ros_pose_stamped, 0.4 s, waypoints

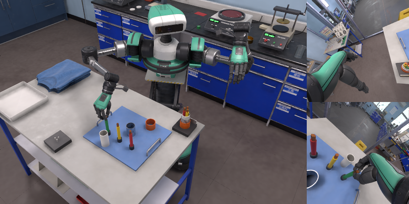R 587 -250 967, 4 -1 -100, 95 -32 4, 4, tips 15 35 124, 24 55 126, 6 54 125, -10 40 65, -21 39 58. L 460 380 1245, 0 0 -100, -100 0 0, 96, tips 15 12 123, 21 -106 124, 4 -106 125, -13 -107 122, -28 -104 102. Base. Camera 1548 201 1932, -75 -14 -64, -19 98 0
right_pose: {position: {x: 0.5871, y: -0.2502, z: 0.9671}, orientation: {x: 0.812, y: 0.583, z: 0.013, w: 0.014}}
right_gripper: {position: 0.0042}
right_thumb: {thumb_x: 0.0155, thumb_y: 0.0354, thumb_z: 0.1243}
right_index: {index_x: 0.0239, index_y: 0.0548, index_z: 0.1255}
right_middle: {middle_x: 0.0062, middle_y: 0.0543, middle_z: 0.1255}
right_ring: {ring_x: -0.0099, ring_y: 0.0399, ring_z: 0.0646}
right_little: {little_x: -0.0212, little_y: 0.0387, little_z: 0.0581}
left_pose: {position: {x: 0.4600, y: 0.3797, z: 1.2449}, orientation: {x: -0.707, y: 0.707, z: -0.001, w: 0.000}}
left_gripper: {position: 0.0960}
left_thumb: {thumb_x: 0.0150, thumb_y: 0.0120, thumb_z: 0.1231}
left_index: {index_x: 0.0211, index_y: -0.1057, index_z: 0.1242}
left_middle: {middle_x: 0.0040, middle_y: -0.1062, middle_z: 0.1253}
left_ring: {ring_x: -0.0126, ring_y: -0.1069, ring_z: 0.1215}
left_little: {little_x: -0.0281, little_y: -0.1044, little_z: 0.1022}
base: {forward: 0.0000, left: 0.0000, turn_left: 0.000}

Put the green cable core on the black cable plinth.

right_pose: {position: {x: 0.5890, y: -0.2600, z: 1.0071}, orientation: {x: 0.810, y: 0.587, z: 0.010, w: 0.013}}
right_gripper: {position: 0.0000}
right_thumb: {thumb_x: 0.0156, thumb_y: 0.0447, thumb_z: 0.1212}
right_index: {index_x: 0.0229, index_y: 0.0507, index_z: 0.1235}
right_middle: {middle_x: 0.0056, middle_y: 0.0492, middle_z: 0.1235}
right_ring: {ring_x: -0.0099, ring_y: 0.0399, ring_z: 0.0608}
right_little: {little_x: -0.0203, little_y: 0.0394, little_z: 0.0542}
left_pose: {position: {x: 0.4605, y: 0.3802, z: 1.2459}, orientation: {x: -0.707, y: 0.707, z: 0.000, w: 0.000}}
base: {forward: 0.0002, left: 0.0001, turn_left: 0.001}
